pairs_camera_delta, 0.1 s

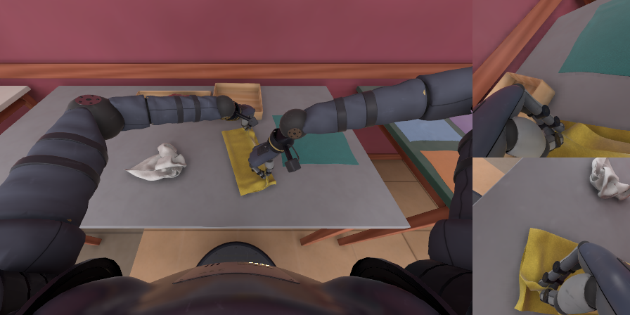R 100 56 553, 29 58 76, -95 12 28, 0, tips 14 38 125, 25 49 125, 7 52 126, -10 43 56, -22 42 51. L 52 -137 695, 10 46 88, -58 75 -33, 0, tips 16 -36 125, 24 -48 125, 6 -48 124, -11 -43 56, -22 -42 51. Base. Head 0 54. Camera 522, 0 -58 -81

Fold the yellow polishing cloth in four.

R: position x=-1 y=+5 z=+6 rotation rx=+0.0 ry=+0.9 rz=+0.3 thumb thumb_x=+1 thumb_y=+15 thumb_z=-5 index index_x=-2 index_y=-6 index_z=-2 middle middle_x=-1 middle_y=-7 middle_z=-3 ring ring_x=+0 ring_y=+0 ring_z=+0 little little_x=+1 little_y=-1 little_z=+0 | L: position x=+0 y=+4 z=+6 rotation rx=+0.1 ry=+0.0 rz=-0.1 thumb thumb_x=+0 thumb_y=-13 thumb_z=-4 index index_x=-2 index_y=+5 index_z=-2 middle middle_x=+0 middle_y=+4 middle_z=-2 ring ring_x=+0 ring_y=+0 ring_z=+0 little little_x=+0 little_y=+0 little_z=+0 | base forward=+0 left=+0 turn_left=+0.0
